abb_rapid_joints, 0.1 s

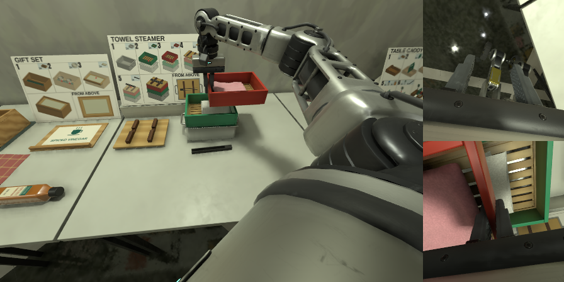R joints 97 53 -89 68 -89 98 50, 524 -393 193, 0 0 -100, 57 82 -1, 9. L joints 105 70 -83 126 -74 103 -108, 330 265 232, 0 0 -100, 23 -97 0, 55. Torso joints 432. Base. Head -40 46. Camera 102 -52 457, 53 -45 -72, -64 -77 0
T_ROB_R: MoveAbsJ [97.2,52.7,-88.8,67.6,-88.8,98.4,49.7], vmax, fine, tool0;
T_ROB_R: g_MoveTo 8.7;
T_ROB_L: MoveAbsJ [104.7,69.5,-83.4,126.0,-73.5,103.1,-108.2], vmax, fine, tool0;
T_ROB_L: g_MoveTo 55.0;
Set_torso [432.4];
Set_base [0.0,0.0,0.0];
Set_head [-40.0,45.9];

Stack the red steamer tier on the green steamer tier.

T_ROB_R: MoveAbsJ [97.0,48.8,-88.8,64.9,-89.2,98.4,50.9], vmax, fine, tool0;
T_ROB_R: g_MoveTo 0.0;
T_ROB_L: MoveAbsJ [104.7,69.6,-83.4,126.0,-73.5,103.1,-108.3], vmax, fine, tool0;
